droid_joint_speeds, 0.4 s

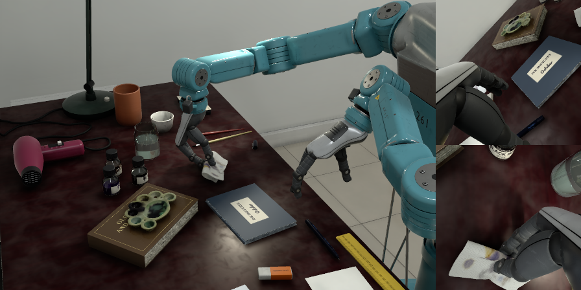R joints 70 46 -52 80 68 -98 71, 548 -309 22, -45 47 -76, 53 -55 -65, 1, tips 15 38 125, 21 52 126, 4 55 125. L joints 89 6 -84 124 43 -115 104, 409 -28 105, 0 0 -100, -100 0 0, 96, tips 15 12 123, 21 -106 124, 4 -106 125. Torso joints 181. Camera 923 713 698, -32 -81 -50, -93 37 0

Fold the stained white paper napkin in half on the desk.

[-0.06, 0.12, -0.13, 0.55, -0.54, 0.10, 0.39, 0.68, 0.000, -0.032, -0.002, 0.000, 0.040, 0.000, 0.000, 0.032, 0.000, 0.00, 0.00, 0.00, 0.00, 0.00, 0.00, 0.00, 0.00, 0.000, 0.000, 0.000, 0.000, 0.000, 0.000, 0.000, 0.000, 0.000, 0.000]
